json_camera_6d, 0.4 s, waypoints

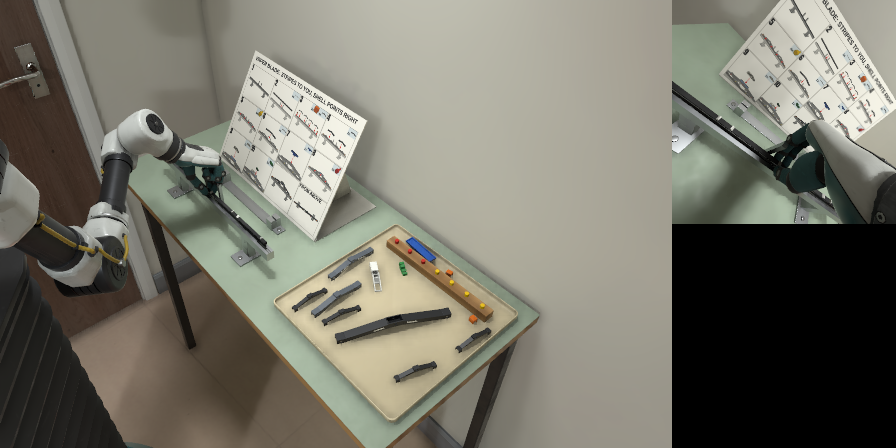R -293 -82 1296, 9 79 61, 77 -44 46, 3, tips 15 38 124, 23 55 125, 6 55 125, -10 43 56, -21 40 52. Base. Camera 916, 0 -73 -68
{"arm": {"position": [-0.293, -0.082, 1.296], "rotation": [-0.634, -0.427, 0.645, 0.768, -0.443, 0.462], "gripper": 0.003, "thumb": [0.015, 0.038, 0.124], "index": [0.023, 0.055, 0.125], "middle": [0.006, 0.055, 0.125], "ring": [-0.010, 0.043, 0.056], "little": [-0.021, 0.040, 0.052]}, "base": [0.000, 0.000, 0.000]}

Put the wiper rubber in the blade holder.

{"arm": {"position": [-0.294, -0.080, 1.298], "rotation": [-0.636, -0.431, 0.640, 0.768, -0.438, 0.467], "gripper": 0.000, "thumb": [0.016, 0.049, 0.120], "index": [0.022, 0.049, 0.123], "middle": [0.006, 0.050, 0.123], "ring": [-0.010, 0.043, 0.056], "little": [-0.021, 0.040, 0.053]}, "base": [0.000, 0.000, 0.001]}
